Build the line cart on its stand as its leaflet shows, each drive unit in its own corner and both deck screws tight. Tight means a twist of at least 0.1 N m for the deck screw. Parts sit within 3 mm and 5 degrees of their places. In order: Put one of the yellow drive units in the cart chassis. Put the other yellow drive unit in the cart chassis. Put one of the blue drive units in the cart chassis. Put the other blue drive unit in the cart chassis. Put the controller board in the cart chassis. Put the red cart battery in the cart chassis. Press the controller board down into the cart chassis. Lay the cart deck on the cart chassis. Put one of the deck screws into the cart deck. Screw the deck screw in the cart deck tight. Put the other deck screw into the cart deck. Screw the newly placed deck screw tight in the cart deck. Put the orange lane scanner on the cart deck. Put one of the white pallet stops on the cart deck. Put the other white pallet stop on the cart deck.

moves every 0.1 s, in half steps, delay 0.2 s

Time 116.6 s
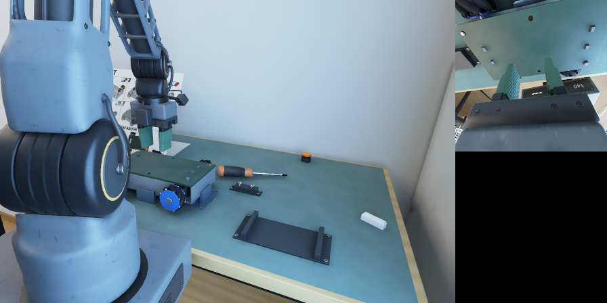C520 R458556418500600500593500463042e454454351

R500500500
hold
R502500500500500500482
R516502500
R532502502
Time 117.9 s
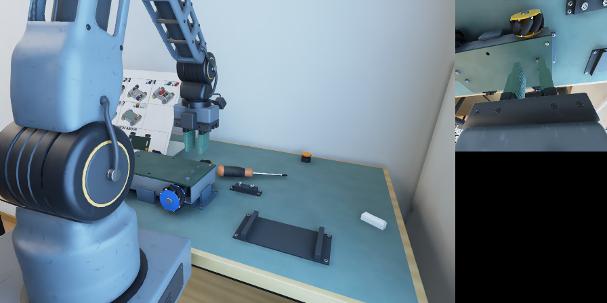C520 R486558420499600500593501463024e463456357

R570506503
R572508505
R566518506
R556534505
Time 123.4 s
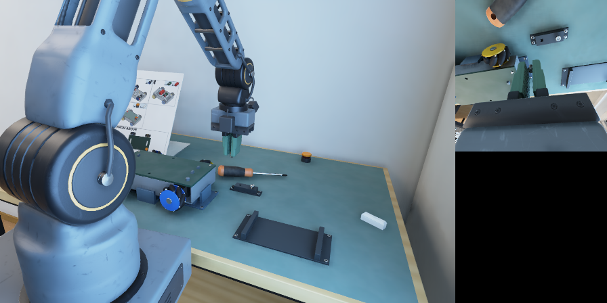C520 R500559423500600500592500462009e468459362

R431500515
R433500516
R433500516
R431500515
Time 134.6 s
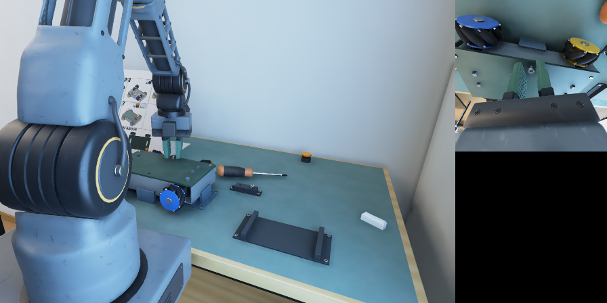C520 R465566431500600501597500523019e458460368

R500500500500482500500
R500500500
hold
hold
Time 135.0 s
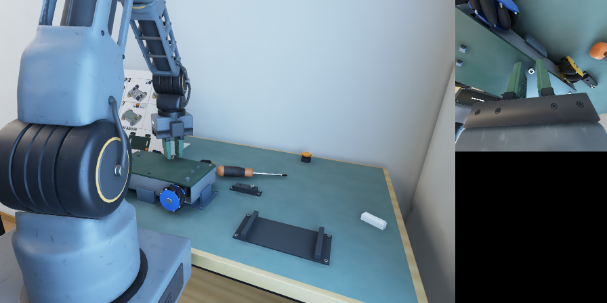C520 R465566431500600501588500547019e458460368

R500500500500502500496
hold
hold
hold
R502500500500500500496
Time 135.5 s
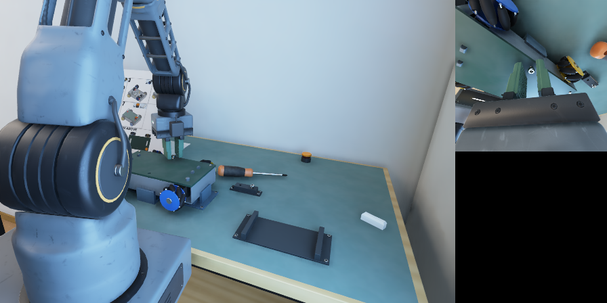C520 R465566431500600501589500546015e458460368

hold
R500500500500500500497
hold
hold
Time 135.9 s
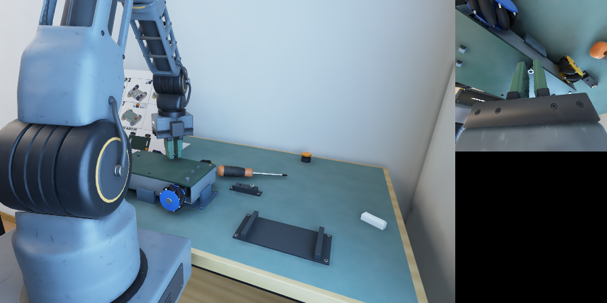C520 R465566431500600501589500546010e458460368

hold
hold
hold
R500500500500500500497
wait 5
R500500500500510500500
R500500500500538500500
R500500500500566500500
R500500500500576500500
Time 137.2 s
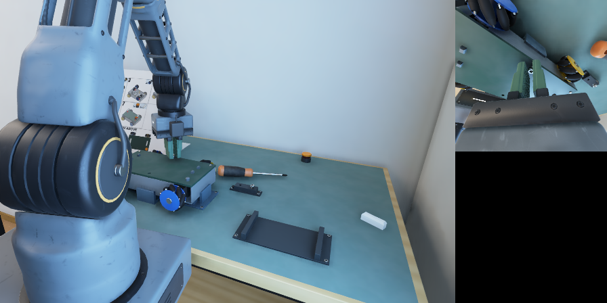C520 R465566431500600501592500539010e458460368

R500500500500576500500
R500500500500578500500
R500500500500578500500
R500500500500578500500
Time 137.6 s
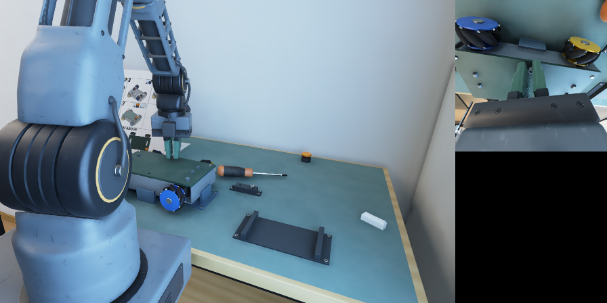C520 R465566431500600501599500483010e457460368

R500500500500578500500
R500500500502576500500
R500500500502578500500
R500500500500578500500
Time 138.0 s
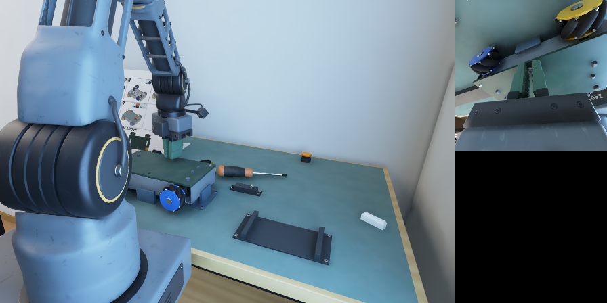C520 R465566431500600501572500430010e457460368

R500500500500576500500
R500500500500578500500
R500500500500578500500
R500500500500578500500
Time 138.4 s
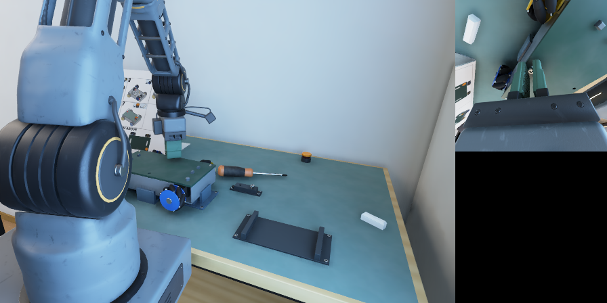C520 R465566431501600501520500402010e457460368

R500500500500578500500
R500500500502576500500
R500500500502576500500
R500500500500578502500
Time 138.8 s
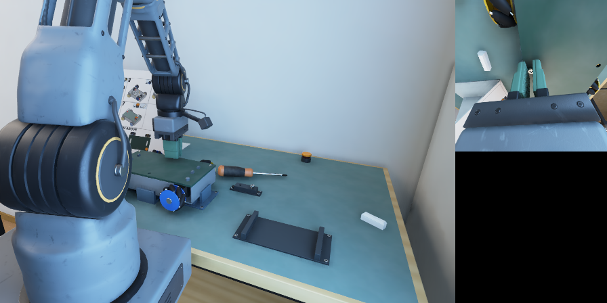C520 R465566431501600500468500405010e457461368

R500500500500578502500
R500500500500568500500
R500500500500538500500
hold
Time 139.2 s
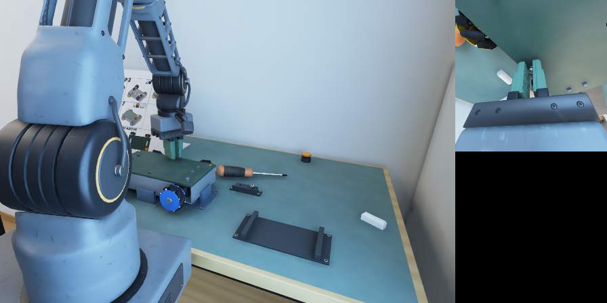C520 R465566431500600500417500445010e457461368

hold
R500500500500500500508
hold
hold
hold
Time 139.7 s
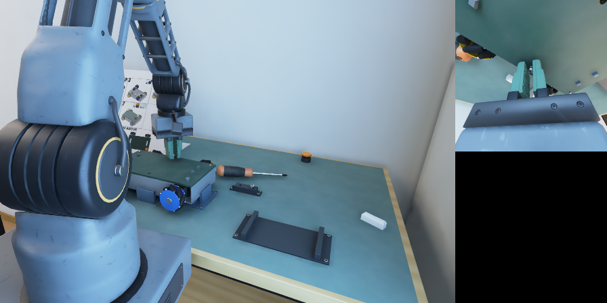C520 R465566431500600500411500454010e457461368

hold
hold
R500500500500486500500
R500500500500440500500
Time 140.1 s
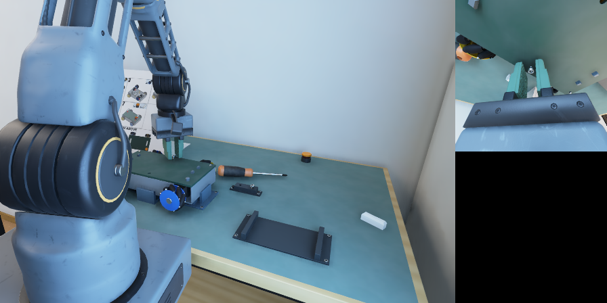C520 R465566431500600500411500454018e457461368

R500500500500400500500
R500500500500386500500
R500500500500384500500
R500500500500384500500
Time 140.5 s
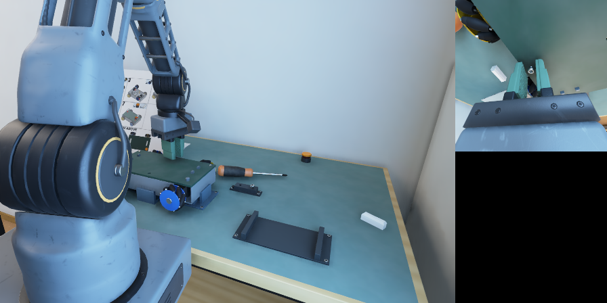C520 R465566431500600500457500410018e457461368

R500500500500382500500
R502500500500382498500
R502500500500384498500
R500498500500384500500
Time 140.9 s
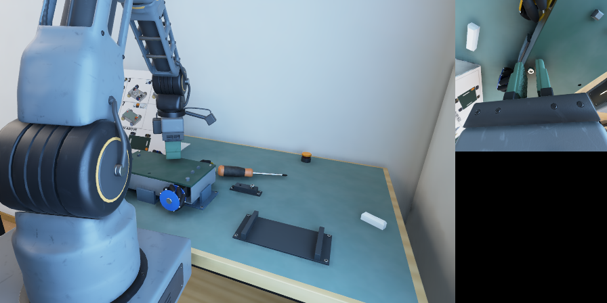C520 R465566431501600501544500410018e457460368

R500498500498384500500
R500500500498384500500
R498502502500382500500
R500500500500384500500
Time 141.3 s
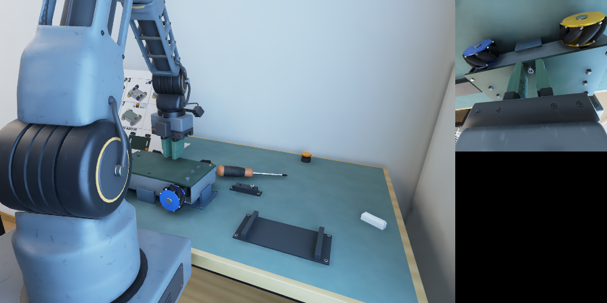C520 R465566431500600500598500478018e457460368

R500500500500398500500
R500500500500444500500
R500500500500482500500
hold
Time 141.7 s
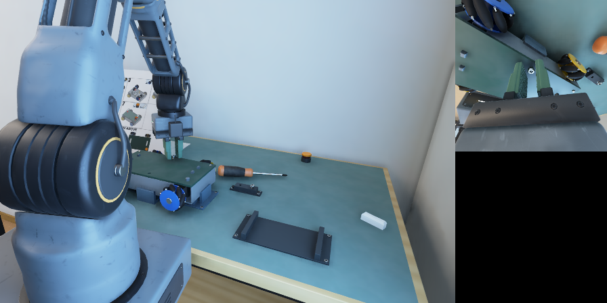C520 R465566431500600501589500545018e458460368

hold
hold
R500500500500502500496
hold
hold
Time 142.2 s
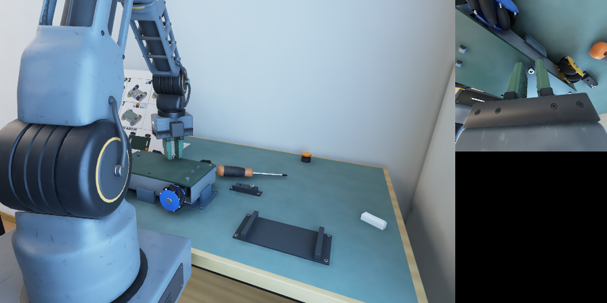C520 R465566431500600501589500546018e458460368

hold
R500500500500500500497
hold
R500500500500500500497
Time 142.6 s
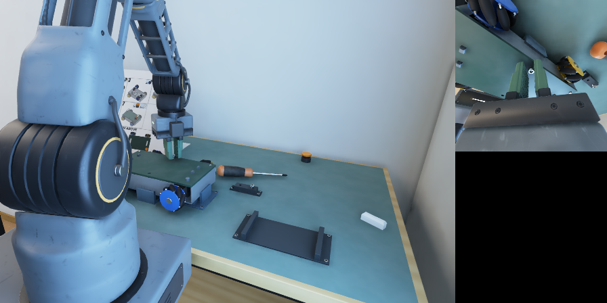C520 R465566431500600501589500546010e458460368

hold
hold
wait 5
R500500500500510500500
R500500500500540500500
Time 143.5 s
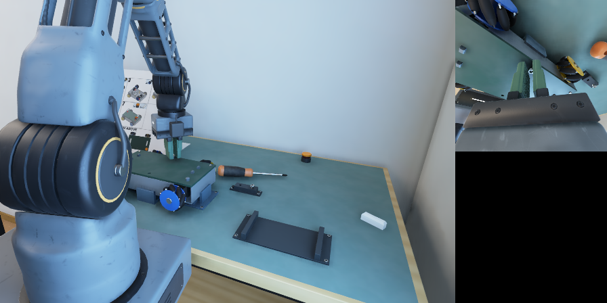C520 R465566431500600501589500546010e458460368

R500500500500566500500
R500500500500576500500
R500500500500578500500
R500500500500576500500
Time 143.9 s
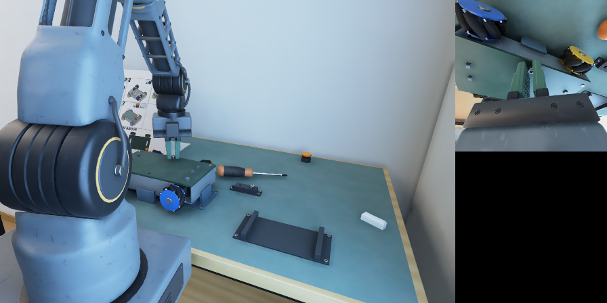C520 R465566431500600501600500505010e457460368

R500500500500576500500
R500500500500578500500
R500500500500578500500
R500500500500576500500
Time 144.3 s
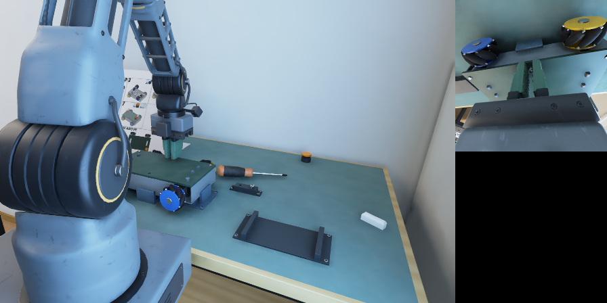C520 R465566431501600500585500447010e457461368

R500500500500578500500
R500500500502578500500
R500500500502576500500
R500500500500578500500
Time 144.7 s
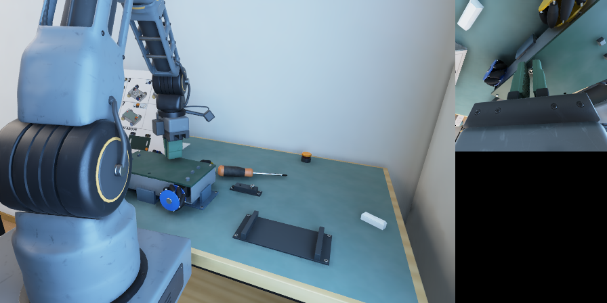C520 R465566431501600500541500409010e457460368

R500500500500578500500
R500500500500578500500
R500500500500578500500
R500500500500578500500
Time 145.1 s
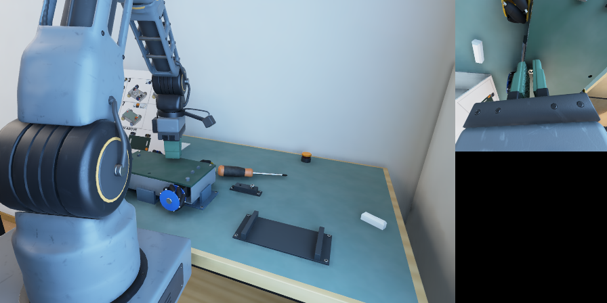C520 R465566431501600500490500401010e457461368

R500500500502576500500
R500500500502576500500
R500500500500578500500
R500500500500568502500
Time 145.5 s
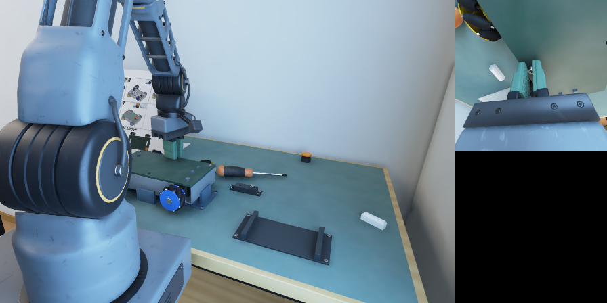C520 R465566431501600500430501428010e457461368

R500500500500538500500
hold
R500500500500500500500
hold
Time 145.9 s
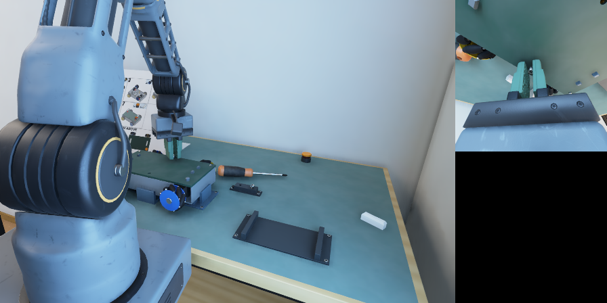C520 R465566431501600500411500454010e457461368

R500500500500500500508
hold
hold
hold
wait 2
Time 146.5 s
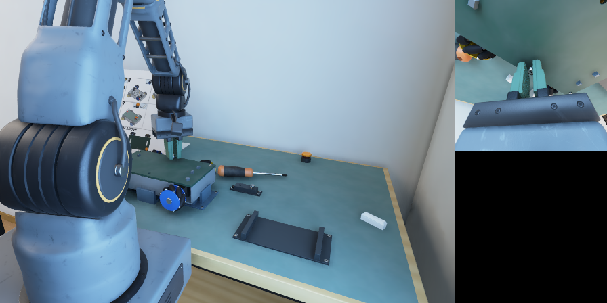C520 R465566431501600500411500454018e457461368

hold
R500500500500486500500
R500500500500440500500
R500500500500400500500
R500500500500386500500
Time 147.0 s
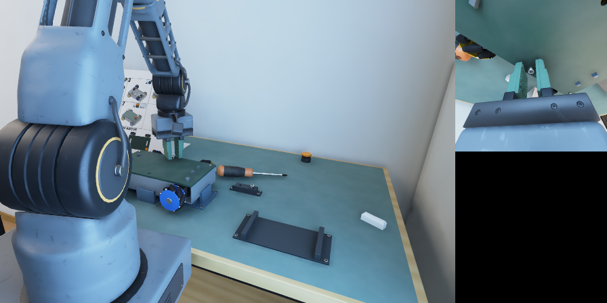C520 R465566431501600500417500445018e457461368

R500500500500384500500
R500500500500384498500
R500500500500384498500
R500498502500382500500
